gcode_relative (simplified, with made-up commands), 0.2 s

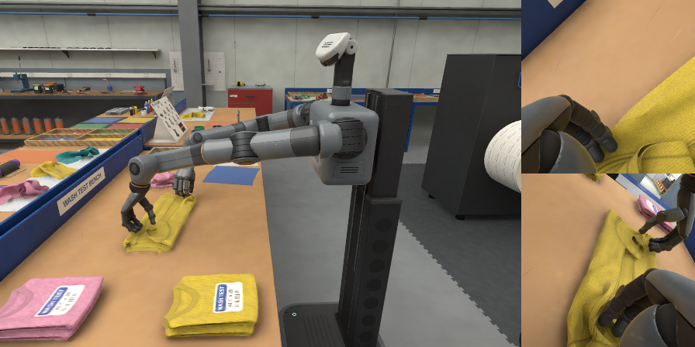R 626 -222 37, 0 1 -100, 28 96 1, 34, tips 17 22 124, 26 72 125, 6 73 125, -15 72 121. L 731 66 45, -37 2 -93, -92 9 37, 37, tips 16 -20 124, 26 -74 124, 6 -74 125, -15 -74 121. Base. Camera 375 1086 606, -5 -94 -35, -100 5 1

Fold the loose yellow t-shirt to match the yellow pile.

T1 G91 G1 X0.5 Y-0.9 Z8.4 A0.0 B0.0 C0.0 S35.3
T2 G91 G1 X3.0 Y1.8 Z8.0 A0.2 B-0.2 C0.1 S38.0
